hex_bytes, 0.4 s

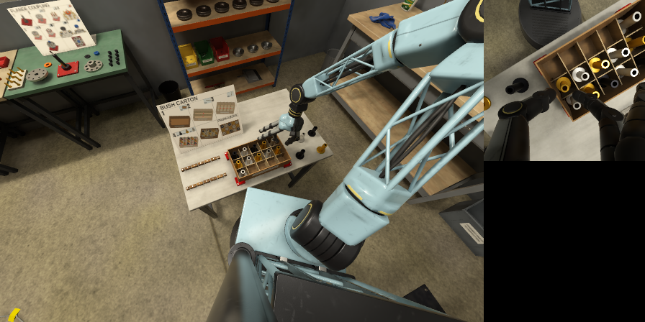R 221 744 471, -10 97 -20, -98 -6 21, 29, tips 0 -28 176, 30 125 157, 0 25 178, -30 125 157. Base. Head 13 65. Camera 887, 0 90 43, 100 0 0

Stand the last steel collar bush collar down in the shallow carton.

54150176581E73B75FCF2800800800800800800800800800800800800800800800800800
